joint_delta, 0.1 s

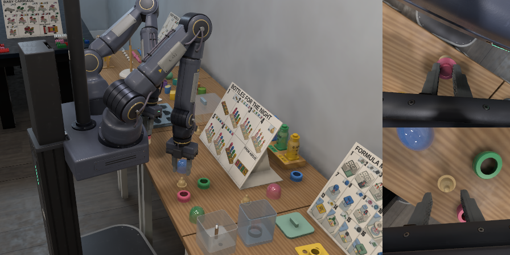R joints -17 55 -36 140 -38 -14 -5, 262 -234 69, 0 -1 -100, 60 -80 1, 45. L joints -7 57 28 132 -74 36 -59, 238 31 114, -14 -5 -99, -32 95 0, 20. Torso joints 594. Base. Camera -375 -1388 954, 44 76 -47, 87 -49 3

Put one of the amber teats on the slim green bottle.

R523571504474516452495500 L500500500500500500500494 B500500500
